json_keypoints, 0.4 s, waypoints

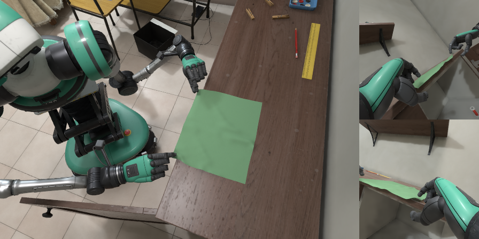R 539 293 806, -5 82 -58, 38 55 74, 26, tips 15 18 124, 15 76 125, 6 44 75, -10 40 66, -21 39 60. L 344 492 803, 82 -13 -56, -55 9 -83, 26, tips 15 -18 124, 15 -75 125, 6 -44 74, -10 -40 66, -22 -39 60. Camera 780 285 1454, -46 14 -88, 42 90 -8
{"right": {"points": [545.6, 195.4, 875.5, 530.4, 280.5, 789.1, 548.0, 306.0, 823.6], "thumb": [15.2, 18.4, 124.2], "index": [15.3, 75.5, 125.3], "middle": [6.4, 44.0, 74.5], "ring": [-9.6, 40.3, 66.3], "little": [-21.3, 39.4, 60.0]}, "left": {"points": [245.8, 507.8, 870.2, 331.3, 493.7, 784.0, 356.8, 489.7, 822.4], "thumb": [15.2, -18.1, 124.4], "index": [15.3, -75.2, 125.0], "middle": [6.3, -43.5, 74.4], "ring": [-9.7, -40.5, 66.3], "little": [-21.5, -39.1, 60.0]}}

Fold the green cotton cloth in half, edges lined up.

{"right": {"points": [564.5, 216.2, 880.8, 549.2, 301.3, 794.5, 566.8, 326.8, 829.0], "thumb": [15.3, 18.2, 124.6], "index": [15.3, 75.8, 125.8], "ring": [-9.7, 40.2, 65.8], "little": [-20.9, 39.7, 59.3]}, "left": {"points": [261.5, 521.0, 870.9, 346.9, 506.2, 784.6, 372.4, 501.9, 823.2], "thumb": [15.3, -17.7, 124.3], "middle": [5.8, -43.6, 74.2], "ring": [-9.8, -40.5, 65.7], "little": [-20.6, -39.2, 59.6]}}
